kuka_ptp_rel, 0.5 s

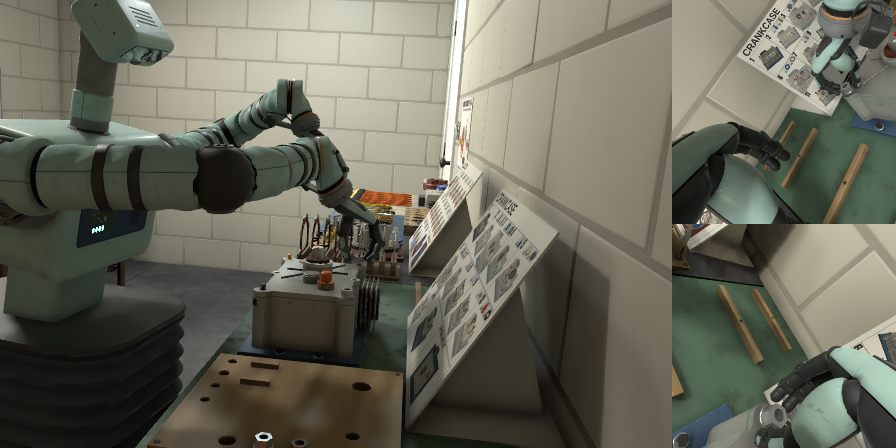R joints 105 11 -71 78 86 -89 89, 495 193 983, 0 -1 -100, 87 49 0, 25, tips 12 21 104, 18 58 106, 3 59 106. L joints -32 93 71 129 125 -90 54, 365 360 1093, 1 0 -100, -98 19 -1, 66, tips 13 0 105, 20 -79 106, 5 -78 105. Torso joints 202. Camera 741 -872 1241, -26 95 -18, 96 28 6

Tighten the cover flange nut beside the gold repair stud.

R: PTP_REL {A1 -8.24, A2 -3.39, A3 15.95, A4 -17.90, A5 27.38, A6 3.30, A7 -85.69}
R: GRIP(28.5)
R: SET_middle({middle_x 0.9, middle_y -0.7, middle_z -0.9})
L: PTP_REL {A1 0.00, A2 -0.16, A3 0.01, A4 -0.01, A5 0.03, A6 -0.04, A7 -0.12}
L: GRIP(66.2)
